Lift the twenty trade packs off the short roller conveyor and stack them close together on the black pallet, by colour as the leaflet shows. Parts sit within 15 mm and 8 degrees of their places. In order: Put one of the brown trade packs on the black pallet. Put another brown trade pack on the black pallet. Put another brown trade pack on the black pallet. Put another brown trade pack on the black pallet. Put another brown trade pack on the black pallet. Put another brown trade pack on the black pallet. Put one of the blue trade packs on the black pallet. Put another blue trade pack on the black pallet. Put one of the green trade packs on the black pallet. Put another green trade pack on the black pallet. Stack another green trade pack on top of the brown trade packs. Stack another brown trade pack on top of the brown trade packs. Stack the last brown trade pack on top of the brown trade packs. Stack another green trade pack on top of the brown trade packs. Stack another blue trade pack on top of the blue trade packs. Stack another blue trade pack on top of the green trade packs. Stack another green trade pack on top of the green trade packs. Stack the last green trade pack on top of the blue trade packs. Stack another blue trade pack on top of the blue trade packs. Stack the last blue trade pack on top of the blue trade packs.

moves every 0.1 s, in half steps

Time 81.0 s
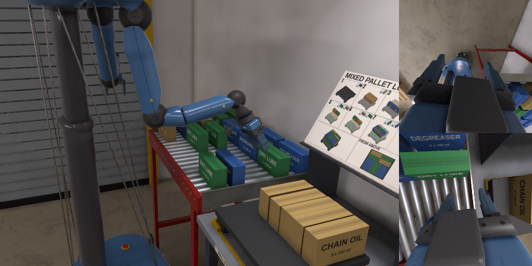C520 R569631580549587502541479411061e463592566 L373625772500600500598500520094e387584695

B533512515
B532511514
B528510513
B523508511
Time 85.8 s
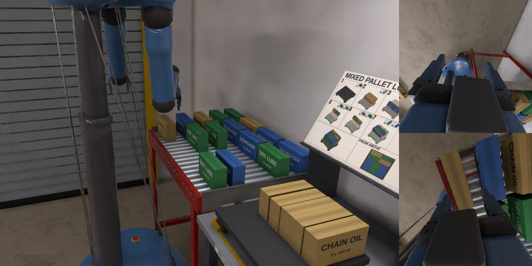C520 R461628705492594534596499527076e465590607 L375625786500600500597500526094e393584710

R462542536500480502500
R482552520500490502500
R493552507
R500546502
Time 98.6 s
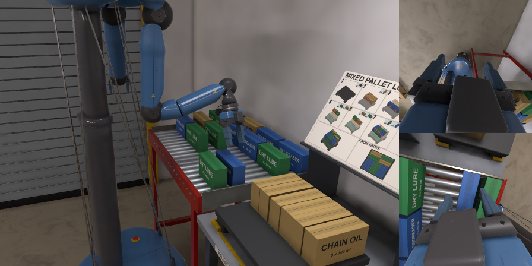C520 R540627576515593466426488434067e456593580 L375625786500600500597500526094e393584710

R485532510507532493500
R487532509507530493500
R489530509507528493500
R491528509505524493500
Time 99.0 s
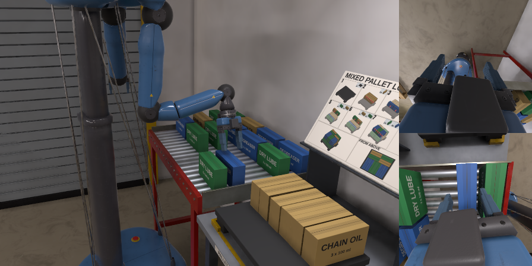C520 R537634578512594468412495453067e453593579 L375625786500600500597500526094e393584710

R491528507503522492500
R494532503502516496500
R496536502502508498500
R498534500
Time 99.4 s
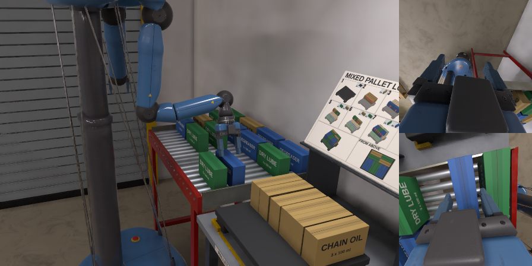C520 R535641579512594468407499464067e452593579 L375625786500600500597500526094e393584710

R500532500
R500524500
R500516500
R500508500
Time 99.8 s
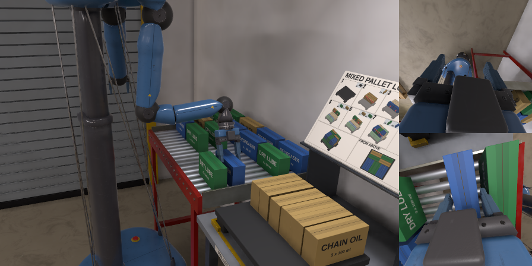C520 R536647579512594468407499464067e451592578 L375625786500600500597500526094e393584710

hold
hold
R500500500500500500460
R500500500500500500460
R500500500500500500460
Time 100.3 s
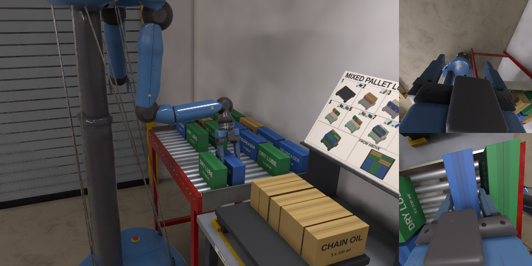C520 R536647579512594468407500464056e451592578 L375625786500600500597500526094e393584710

R500500500500500500460
R500500500500500500490
R500500500500500500490
R500500500500500500490
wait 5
R500492500
R500482500
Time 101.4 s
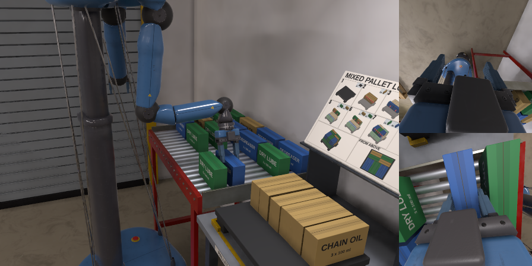C520 R535647579512594468407499464055e451593579 L375625786500600500597500526094e393584710

R500466500
R500454500
R500442498
R503432490500500498500
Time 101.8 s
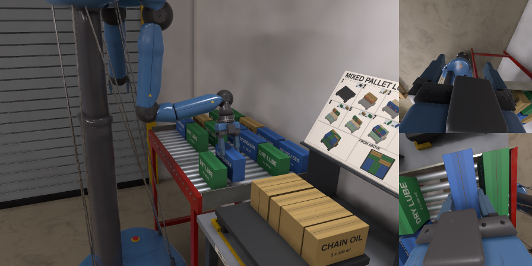C520 R536638579512594468407499464055e452593579 L375625786500600500597500526094e393584710

R507426475501502494500
R509428455501502490500
R511436435504500486500
R513448419504500484500
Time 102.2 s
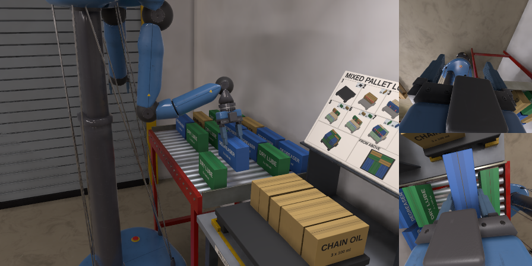C520 R538623570518594471407507465055e451593581 L375625786500600500597500526094e393584710

R516460409502502486500
R517470405501502488500
R519478404501500490500
R521484404499500494500
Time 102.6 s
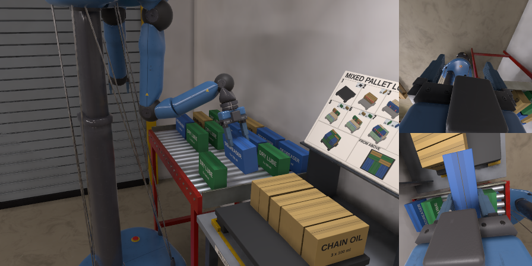C520 R542616549526593473408516465055e455593584 L375625786500600500597500526094e393584710

R519486404498500496500
R519486404500500496500
R519488404
R519490402500500498500
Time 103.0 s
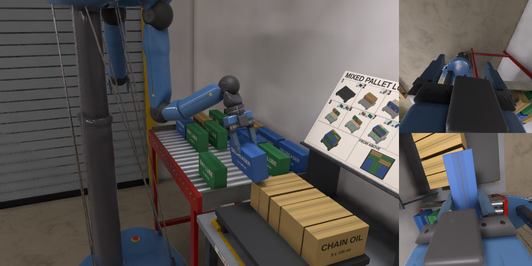C520 R546614528529592474408519465055e467593580 L375625786500600500597500526094e393584710

R519490402
R519492402498500498500
R519494402498500498500
R517494401
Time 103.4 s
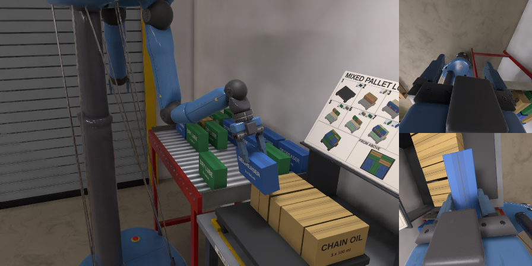C520 R551613506530592474408520465055e478592569 L375625785500600500597500526094e393584710

R519494402
R519496404
R519500404
R519502406500498498500
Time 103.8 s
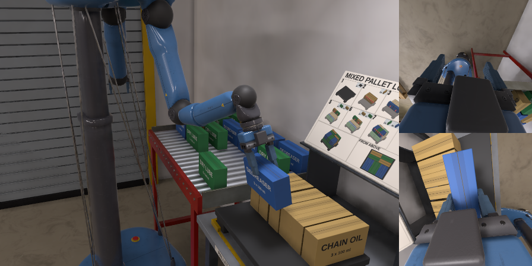C520 R555613484530592474408520465055e487586556 L375625785500600500597500526094e393584710

R519506408
R518510410
R518520415
R514530427
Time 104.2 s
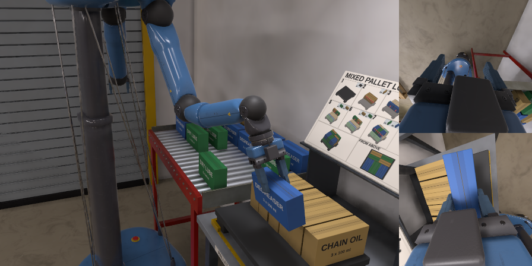C520 R559615466531592474409520464055e494578542 L375625785500600500597500526094e393584710

R510544449
R507554473
R503558490
R502554500
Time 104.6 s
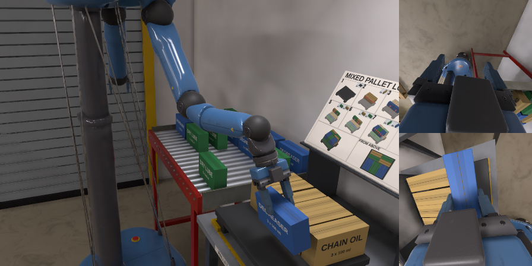C520 R560628455531592474409521464055e496574536 L375625785500600500597500526094e393584710

R504550504
R505546507
R507538507
R511532507
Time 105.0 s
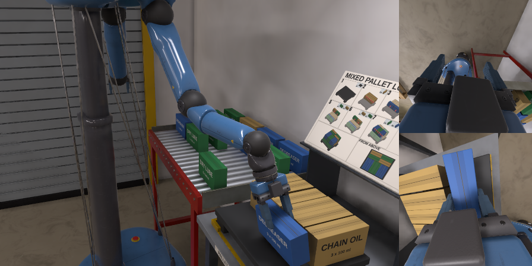C520 R562639456531592474409521464055e497574536 L375625785500600500597500526094e393584710

R509524505
R508518503
R504512502
R500508502
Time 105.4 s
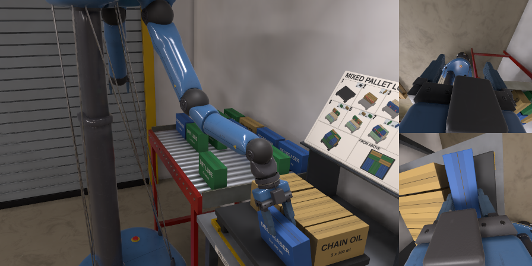C520 R563644457531592474409520464055e499572534 L375625785500600500597500526094e393584710

R500506502
hold
hold
R500508502498500500514
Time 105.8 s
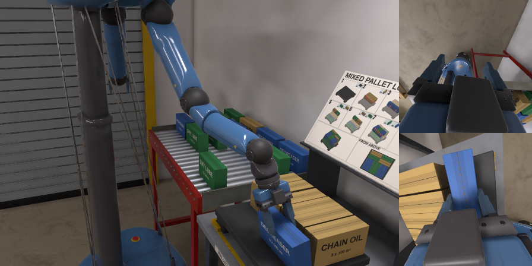C520 R563644456531592475409521464055e499571534 L375625786500600500597500526094e393584710

R500508502498500500506
hold
hold
hold
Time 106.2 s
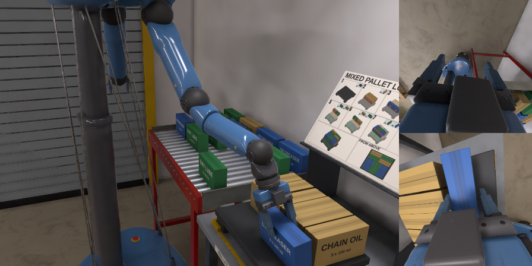C520 R564645457531592474409520464061e500571534 L375625786500600500597500526094e393584710

hold
R496500500
R498496500
R500492500
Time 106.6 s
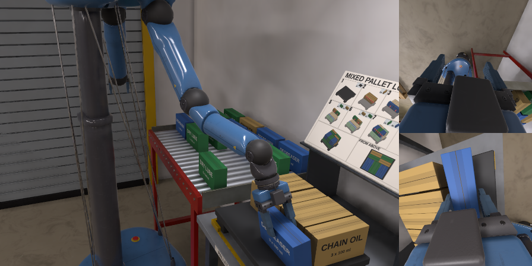C520 R563644457531592474409520464061e499572534 L375625786500600500597500526094e393584710

R500484500
R500480500
R498476500
R498472500
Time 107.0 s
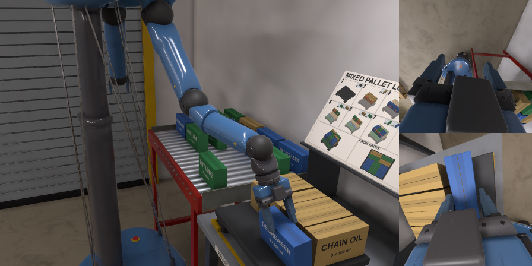C520 R563640457531592474409520464061e498573535 L375625786500600500597500526094e393584710

R500468498
R502466498
R502470500
R500476500
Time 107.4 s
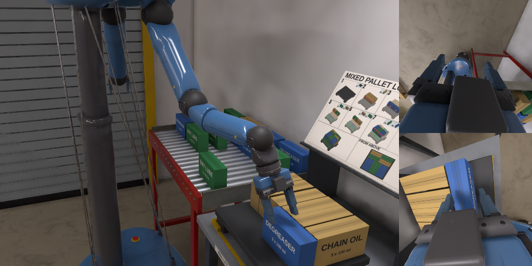C520 R563634457531591474409520464061e498573536 L375625786500600500597500526094e393584710

R500486500
hold
hold
R500498514500500500515
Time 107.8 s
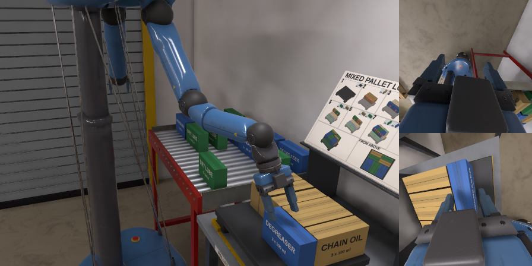C520 R563632457531592474409520464061e498574536 L375625786500600500597500526094e393584710

R501496528
R501498546502502500500
R503498559502504500500
R504498575500504502500
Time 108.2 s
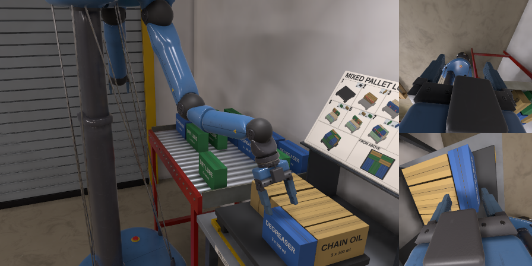C520 R564631466530592474408521466076e495579543 L375625785500600500597500526094e393584710

R504498587500506502500
R505500595502506500500
R505502597502504500500
R505500599502504502500
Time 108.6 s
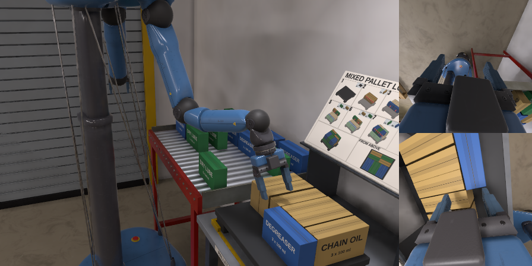C520 R564631487528592473407520469076e490586557 L375625786500600500597500526094e393584710

R505498599502506502500
R505498599502506502500
R505500601502506502500
R505500599
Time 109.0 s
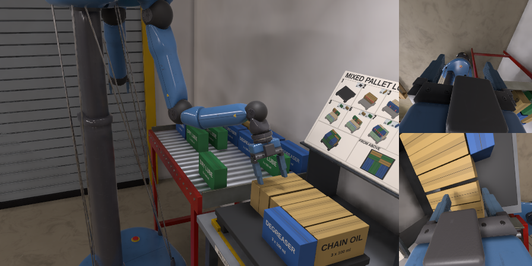C520 R565631509526593473405518474076e484590568 L375625786500600500597500526094e393584710

R505500599502504502500
R505502599502504502500
R505502599504504502500
R503500599504504502500
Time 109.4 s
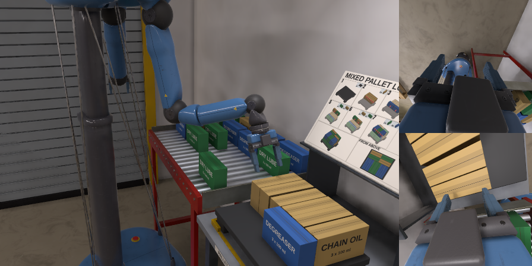C520 R566631531523593473404517477076e479592576 L375625786500600500597500526094e393584710

R503500599502504502500
R503502601
R503502601504502502500
R505500601
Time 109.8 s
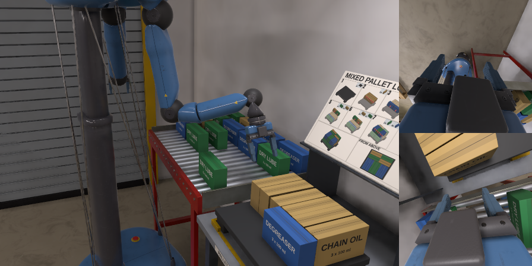C520 R566631554521594473403516480076e476593580 L375625786500600500597500526094e393584710

R507502599504502502500
R507504601504502502500
R507502601504502502500
R505502601506500505500
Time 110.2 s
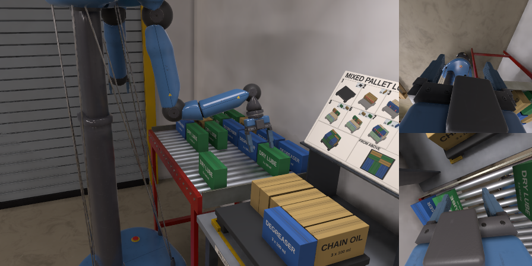C520 R567631576519595474403515482076e478592583 L375625786500600500597500526094e393584710

R505502601506498505500
R505504599506498505500
R505506599506498505500
R505508601507496505500
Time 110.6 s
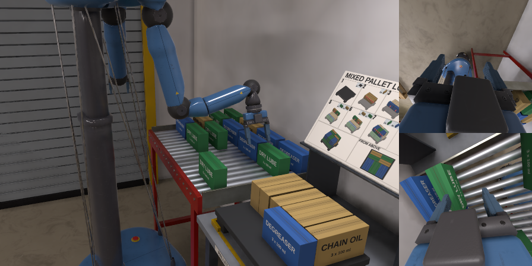C520 R567632599516596477403512481076e483591588 L375625786500600500597500526094e393584710

R506508603507492507500
R504510603507488509500
R503514601509486509500
R503514595511486509500
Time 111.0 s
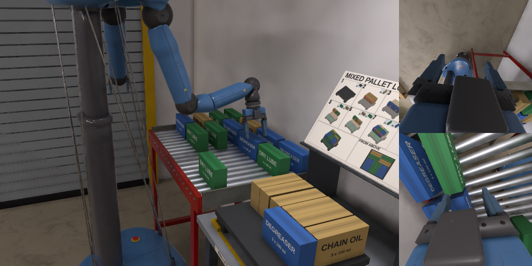C520 R568635621512598483404507474076e491588595 L375625786500600500597500526094e393584710

R504514591511486509500
R501514581509486509500
R500512570507488509500
R502510557505490507500
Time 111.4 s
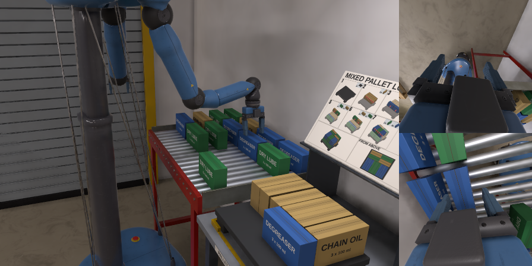C520 R568638640506599490406502465076e497584603 L375625786500600500597500526094e393584710

R501510544506492505500
R501520526
R501530508502498502500
R500532500
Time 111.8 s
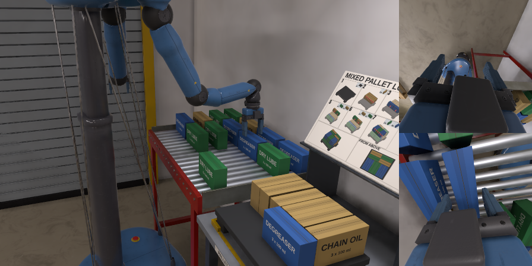C520 R568643646503600492408500461076e500582606 L375625786500600500597500526094e393584710

R500530500
R500524500
R502516500500500498500
R500508500
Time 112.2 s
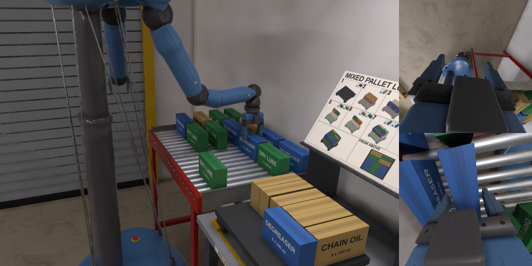C520 R568648646503600492408500461076e501582606 L375625786500600500597500526094e393584710

hold
hold
R500500498500500500460
R500500500500500500460
R500500500500500500460
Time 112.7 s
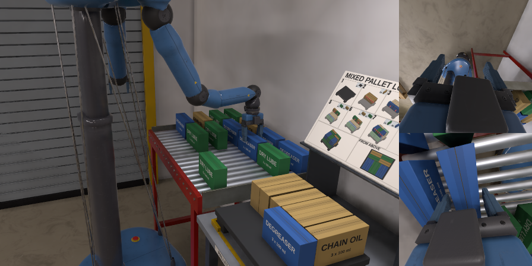C520 R568649646504600492408500461076e500582606 L375625786500600500597500526094e393584710

hold
R500500500500500500460
R500498500500500500460
R500500500500500500490
R500500500500500500490
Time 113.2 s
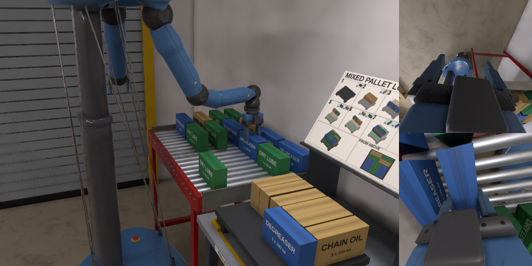C520 R568649646504600492408500461055e500582606 L375625786500600500597500526094e393584710

R500500500500500500490
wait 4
R500490500
R498480498
R496468498502500498500
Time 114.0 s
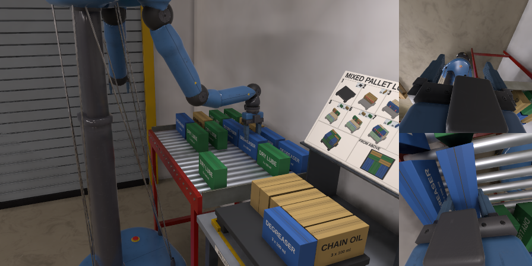C520 R568646646504600492408500461055e500583606 L375625786500600500597500526094e393584710

R490458497502502496500
R485446494503504492500
R479440492505506491500
R473432489505508491500
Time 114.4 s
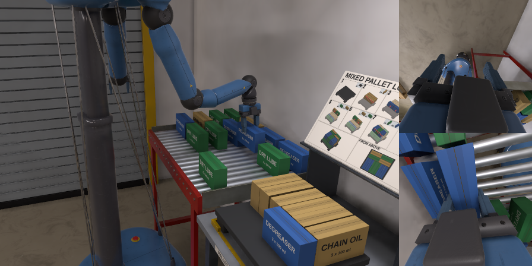C520 R564634645509599496407507464055e495586603 L375625786500600500597500526094e393584710

R471428489505508489500
R475430487505506489500
R478436485505506491500
R480448478505508493500
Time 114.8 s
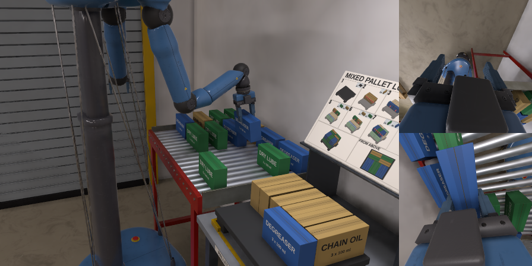C520 R559620641517599499406516470055e488589599 L375625786500600500597500526094e393584710

R484460466503510492500
R488470448501512492500
R489478434501516494500
R493486419501520494500
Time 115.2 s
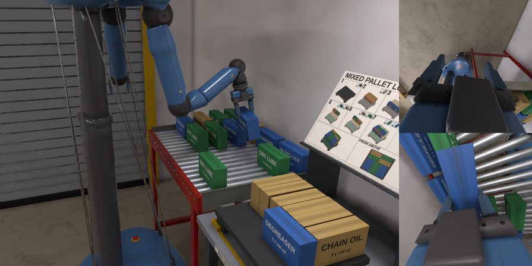C520 R556614629522598499404521480055e482591593 L375625786500600500597500526094e393584710

R495492407500520496500
R493496401498518496500
R491498400498514496500
R489500400498510498500
